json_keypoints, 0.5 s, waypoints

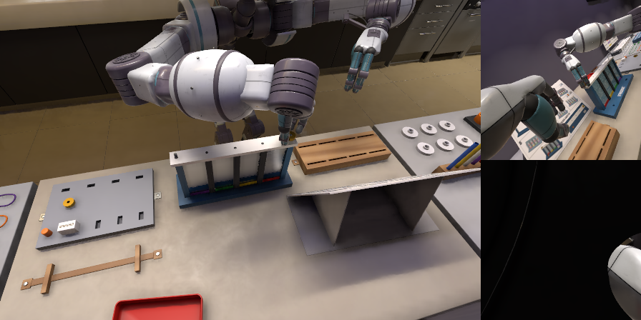R 753 -128 197, -1 3 -100, -56 83 3, 39, tips 22 29 153, 30 88 155, 6 88 154. L 682 125 244, 32 -32 -89, -62 64 -45, 31, tips 21 -32 153, 30 -83 155, 6 -84 155. Camera 1136 -459 669, -57 27 -78, 40 91 2
{"right": {"points": [754.0, -131.8, 317.2, 769.6, -152.5, 196.4, 736.6, -103.6, 198.2], "thumb": [22.0, 28.5, 153.0], "index": [30.3, 87.8, 154.8], "middle": [5.9, 87.9, 154.1]}, "left": {"points": [643.6, 163.3, 350.6, 665.9, 140.9, 232.0, 697.5, 108.2, 255.2], "thumb": [21.2, -32.0, 153.1], "index": [30.1, -83.2, 154.5], "middle": [5.9, -83.7, 154.7]}}

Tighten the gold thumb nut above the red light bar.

{"right": {"points": [754.8, -131.1, 317.5, 765.6, -145.5, 196.9, 739.4, -111.0, 198.3], "thumb": [21.5, 34.5, 153.0], "index": [30.2, 76.2, 154.8], "middle": [5.9, 80.0, 154.1]}, "left": {"points": [643.4, 163.0, 350.7, 665.8, 140.5, 232.2, 697.3, 107.8, 255.3], "thumb": [21.4, -31.9, 153.2], "index": [30.1, -83.3, 154.5], "middle": [5.9, -83.5, 154.7]}}
